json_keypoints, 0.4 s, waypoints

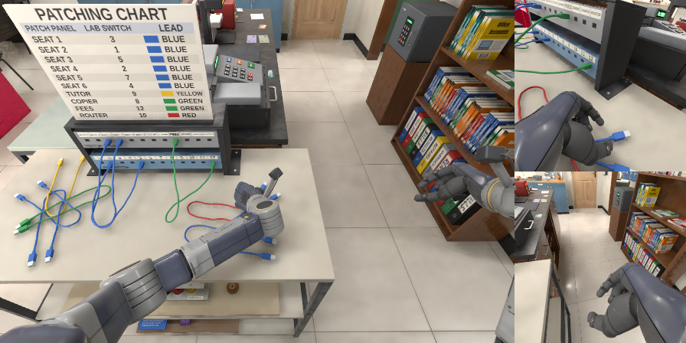R 458 -372 1058, 28 45 -85, 85 -53 0, 15, tips 15 25 124, 15 68 125, 6 43 74, -10 40 66, -22 39 59. L 618 0 860, 62 -33 -71, -47 -88 0, 15, tips 15 -26 125, 16 -68 125, 6 -44 74, -10 -40 66, -21 -39 60. Base. Head 0 47. Camera 113 -2 1494, 68 0 -73, 0 -100 0
{"right": {"points": [424.2, -426.4, 1159.5, 443.5, -362.9, 1058.0, 473.2, -381.6, 1058.0], "thumb": [15.4, 25.4, 124.4], "index": [15.3, 67.9, 125.5], "middle": [6.1, 43.0, 73.9], "ring": [-9.8, 40.2, 65.8], "little": [-21.5, 39.1, 59.2]}, "left": {"points": [543.4, 39.9, 945.1, 610.0, -15.5, 860.2, 626.5, 15.7, 860.2], "thumb": [15.1, -25.5, 124.5], "index": [15.6, -67.7, 125.1], "middle": [6.1, -43.9, 74.1], "ring": [-9.7, -40.1, 65.7], "little": [-21.0, -38.8, 59.8]}, "base": [0.0, 0.0, 0.000], "head": [-0.001, 0.820]}

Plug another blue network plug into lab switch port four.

{"right": {"points": [424.3, -426.1, 1159.6, 443.5, -362.8, 1058.0, 473.2, -381.5, 1058.0], "thumb": [15.5, 25.3, 124.4], "index": [15.1, 67.2, 125.1], "middle": [6.1, 43.1, 74.0], "ring": [-9.8, 40.1, 65.8], "little": [-21.3, 39.2, 59.2]}, "left": {"points": [559.2, 29.9, 936.2, 625.4, -25.8, 851.3, 642.0, 4.8, 851.2], "thumb": [15.3, -25.8, 124.5], "index": [15.4, -67.9, 125.1], "middle": [6.0, -43.8, 74.2], "ring": [-9.7, -40.1, 65.5], "little": [-20.8, -38.7, 59.9]}, "base": [0.0, -0.1, 0.000], "head": [-0.004, 0.819]}
